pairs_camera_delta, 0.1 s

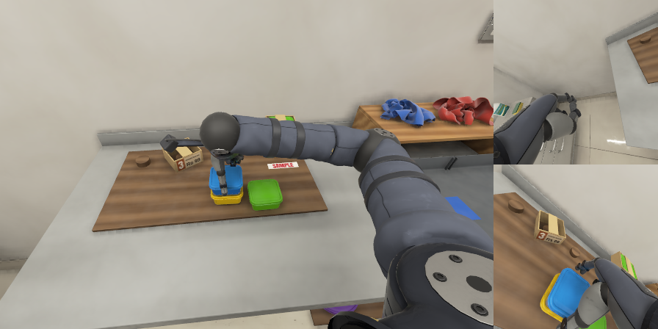R -58 27 612, 5 76 65, -6 -65 76, 96, tips 15 -13 123, 24 106 124, 6 106 125, -10 40 65, -22 39 59. L -544 140 277, 2 78 62, 58 50 -64, 0, tips 33 -78 95, 28 -110 122, 5 -40 64, -10 -37 59, -22 -38 55. Base. Head -34 40. Camera 502, 0 -77 -64

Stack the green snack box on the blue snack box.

R: position x=+3 y=-17 z=-15 rotation rx=+0.1 ry=+0.0 rz=+0.0 thumb thumb_x=+0 thumb_y=+1 thumb_z=+0 index index_x=+0 index_y=+0 index_z=+0 middle middle_x=+0 middle_y=+0 middle_z=+0 ring ring_x=+0 ring_y=+1 ring_z=+1 little little_x=+0 little_y=+0 little_z=+0 | L: position x=+0 y=+0 z=+0 thumb thumb_x=+0 thumb_y=+0 thumb_z=+0 index index_x=+0 index_y=+0 index_z=+0 middle middle_x=+0 middle_y=+0 middle_z=+1 ring ring_x=+0 ring_y=+0 ring_z=+0 little little_x=+0 little_y=+0 little_z=+0 | base forward=+0 left=+0 turn_left=+0.0
